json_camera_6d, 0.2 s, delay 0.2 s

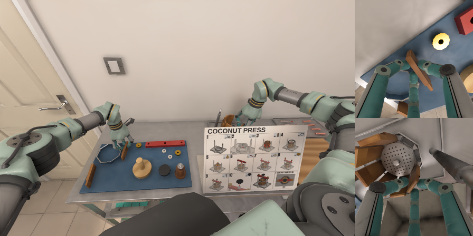R 366 47 728, -6 74 67, 68 52 -52, 17, tips 0 -20 146, 12 8 145, -11 9 146. L -289 151 719, 0 75 66, 100 2 -2, 18, tips 0 18 147, 13 -8 147, -15 -9 147. Base. Head -24 41. Camera 634, 0 -75 -66
{"right": {"position": [0.366, 0.047, 0.728], "rotation": [0.732, -0.421, 0.536, 0.679, 0.523, -0.516], "gripper": 0.017, "thumb": [0.000, -0.020, 0.146], "index": [0.012, 0.008, 0.145], "middle": [-0.011, 0.009, 0.146]}, "left": {"position": [-0.289, 0.151, 0.719], "rotation": [0.031, -0.664, 0.747, 1.000, 0.022, -0.022], "gripper": 0.018, "thumb": [0.000, 0.018, 0.147], "index": [0.013, -0.008, 0.147], "middle": [-0.015, -0.009, 0.147]}, "base": [0.000, 0.000, 0.000], "head": [-0.420, 0.722]}

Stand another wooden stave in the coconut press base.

{"right": {"position": [0.365, 0.044, 0.725], "rotation": [0.732, -0.421, 0.536, 0.679, 0.523, -0.515], "gripper": 0.024, "thumb": [0.000, -0.020, 0.146], "index": [0.017, 0.010, 0.146], "middle": [-0.017, 0.011, 0.146]}, "left": {"position": [-0.289, 0.148, 0.716], "rotation": [0.018, -0.667, 0.745, 1.000, 0.010, -0.015], "gripper": 0.000, "thumb": [0.000, 0.005, 0.141], "index": [0.001, 0.000, 0.140], "middle": [-0.002, -0.001, 0.140]}, "base": [0.000, 0.000, 0.000], "head": [-0.420, 0.722]}
